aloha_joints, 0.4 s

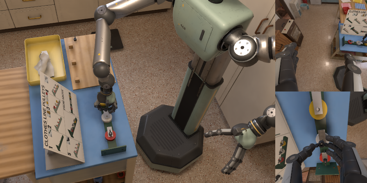R joints 71 21 -94 81 -74 -18 -8, 541 -82 109, 6 2 -100, -91 41 -5, 33, tips 0 -25 145, 23 21 146, 0 26 147, -23 21 146. L joints 49 139 -61 138 -18 13 -173, 393 475 467, 72 -15 -68, -27 -96 -8, 126, tips 0 76 145, 23 -74 147, 0 -74 147, -23 -74 147. Torso joints 943. Base. Camera 912 602 1431, -36 -43 -83, -82 56 7
[0.864, 2.421, -1.065, 2.402, -0.320, 0.235, -3.012, 1.00, 0.000, 0.076, 0.145, 0.023, -0.074, 0.147, 0.000, -0.074, 0.147, -0.023, -0.074, 0.147, 1.243, 0.363, -1.634, 1.410, -1.285, -0.316, -0.145, 0.26, 0.000, -0.025, 0.145, 0.023, 0.021, 0.146, 0.000, 0.026, 0.147, -0.023, 0.021, 0.146, 0.943, 0.000, 0.000, 0.000]

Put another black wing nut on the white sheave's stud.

[0.866, 2.425, -1.064, 2.407, -0.320, 0.235, -3.010, 1.00, 0.000, 0.076, 0.145, 0.023, -0.074, 0.147, 0.000, -0.074, 0.147, -0.023, -0.074, 0.147, 1.266, 0.261, -1.705, 1.245, -1.265, -0.213, -0.240, 0.14, 0.000, -0.020, 0.144, 0.023, 0.020, 0.146, 0.000, 0.019, 0.146, -0.023, 0.020, 0.146, 0.943, 0.000, 0.000, 0.000]
